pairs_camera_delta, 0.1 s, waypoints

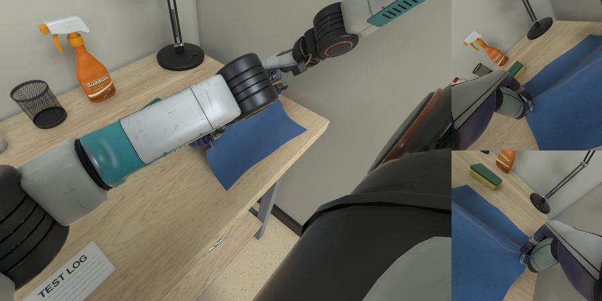R 119 -150 635, 0 63 77, -70 -55 45, 0, tips 16 40 122, 22 53 121, 4 49 123, -12 48 119, -28 75 108. L -34 -32 537, 0 63 78, 70 56 -45, 0, tips 18 -44 122, 21 -58 122, 4 -49 124, -12 -48 120, -28 -50 106. Camera 458, 0 -63 -78

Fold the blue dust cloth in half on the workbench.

R: position x=+0 y=-14 z=-19 rotation rx=+0.0 ry=+0.3 rz=+0.4 grip=+1 thumb thumb_x=+0 thumb_y=+11 thumb_z=-4 index index_x=-1 index_y=-7 index_z=-3 middle middle_x=+0 middle_y=-3 middle_z=-2 ring ring_x=+0 ring_y=+0 ring_z=+0 little little_x=+0 little_y=+0 little_z=+0 | L: position x=+0 y=-14 z=-18 rotation rx=+0.1 ry=-0.3 rz=+0.2 thumb thumb_x=-1 thumb_y=-11 thumb_z=-5 index index_x=+0 index_y=+3 index_z=-1 middle middle_x=+1 middle_y=+4 middle_z=-3 ring ring_x=+0 ring_y=-1 ring_z=+0 little little_x=+0 little_y=-1 little_z=+0
